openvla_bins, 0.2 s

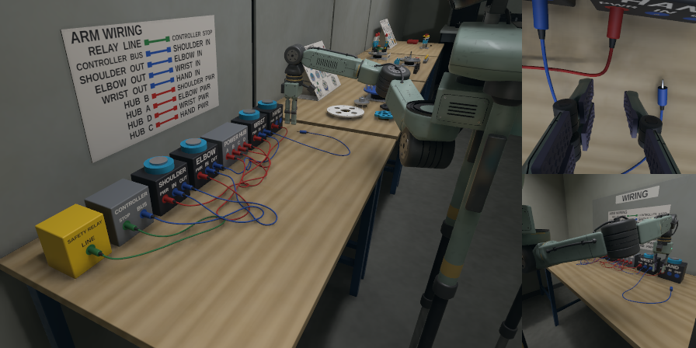R 125 -224 1429, -1 89 46, 36 -43 83, 30. Base. Camera 547, 0 -89 -46

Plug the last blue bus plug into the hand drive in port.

154 120 153 128 122 124 65 128 128 128
